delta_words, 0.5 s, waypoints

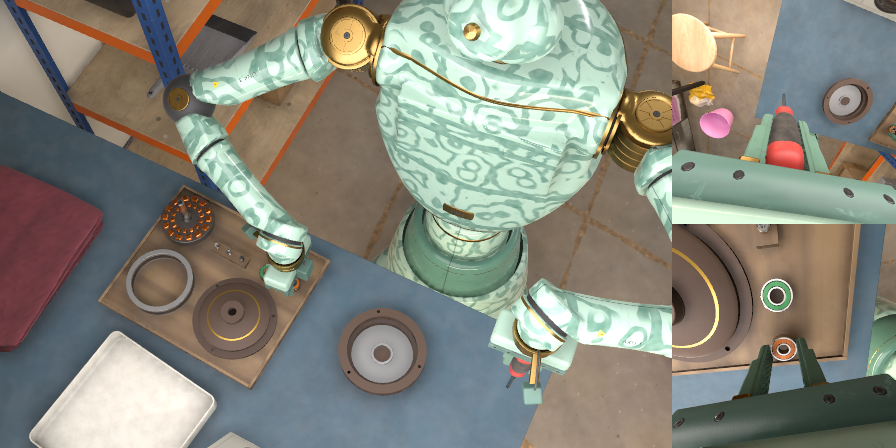R -140 1505 610, 0 100 0, 39 0 92, 30. L 234 1222 361, 0 100 0, -92 0 40, 29. Base. Camera 1545, -3 90 44, 100 4 0

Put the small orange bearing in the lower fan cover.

R right 36 up 31 near 27 close 29 L right 0 tipaway 0 close 10 B500500500
